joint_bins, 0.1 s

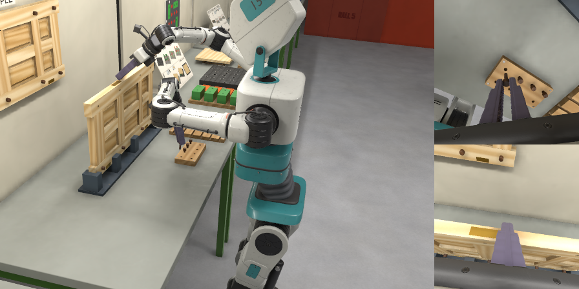R joints 114 22 -91 86 71 -80 -114, 642 -79 367, 71 0 -70, 0 -100 -1, 0. L joints 89 -3 -91 75 100 -80 -60, 402 -130 102, -14 -18 -97, 68 -73 3, 13. Torso joints 395. Base. Camera -90 1496 939, 18 -88 -45, -97 -23 6

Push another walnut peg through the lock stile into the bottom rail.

128 128 128 128 128 128 128 0 138 139 128 148 118 129 131 0 128 128 128 128
